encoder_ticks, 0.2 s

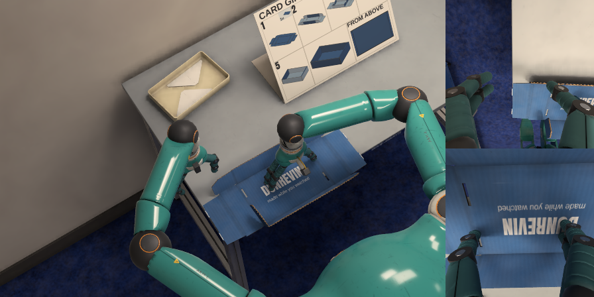R joints 102 48 -68 101 84 -91 -15, 497 -71 16, 1 0 -100, 0 100 0, 126, tips 0 -75 145, 12 74 146, -12 74 146. L joints 115 57 -79 81 -82 89 -42, 591 171 85, -1 -1 -100, -2 -100 1, 90, tips 0 54 145, 12 -53 146, -12 -52 146. Torso joints 380. Base. Camera -219 395 1676, 46 -18 -87, -52 -85 -10
3204,2598,1270,3200,3005,1016,1872,126,0,-75,145,12,74,146,-12,74,146,3353,2699,1149,2966,1121,3057,1565,90,0,54,145,12,-53,146,-12,-52,146,380,0,0,2048

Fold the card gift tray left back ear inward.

3193,2597,1263,3201,2999,1024,1869,117,0,-71,148,12,69,148,-12,74,147,3318,2684,1139,2946,1092,3019,1551,90,0,54,145,12,-53,146,-12,-52,146,379,0,0,2048
